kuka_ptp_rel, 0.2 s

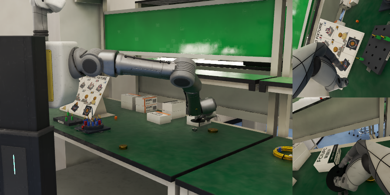R joints 14 87 -52 86 66 10 85, 604 -632 73, 49 61 -62, 78 -63 1, 15, tips 15 28 134, 16 69 135, 7 48 68, -11 47 60. L joints 63 90 -91 137 11 -39 47, 559 300 180, 44 26 -86, -64 76 -9, 10, tips 15 -32 134, 17 -70 135, 7 -47 80, -11 -44 71. Torso joints 675. Base. Camera -1227 -861 515, 94 28 -18, 28 -96 0

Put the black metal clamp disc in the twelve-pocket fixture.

R: PTP_REL {A1 3.65, A2 2.51, A3 -6.58, A4 4.12, A5 -7.34, A6 4.44, A7 4.40}
R: GRIP(0.1)
L: GRIP(10.3)
